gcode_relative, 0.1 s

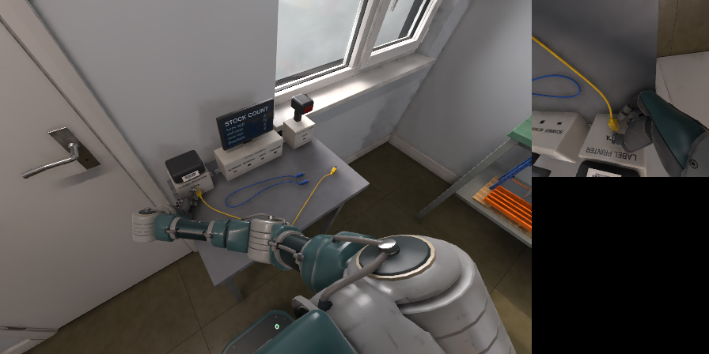R 599 -53 43, 67 -74 -10, -2 12 -99, 12, tips 16 27 124, 15 67 125, 7 43 73, -10 39 64, -21 39 59. Base. Head -33 52. Camera 117 -43 673, 52 -34 -79, -55 -84 0

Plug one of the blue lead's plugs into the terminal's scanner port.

G91 G1 X-5.4 Y2.4 Z4.5 A0.5 B-0.3 C-0.9 S12.7
M100 (ring) 0.1 1.1 0.9
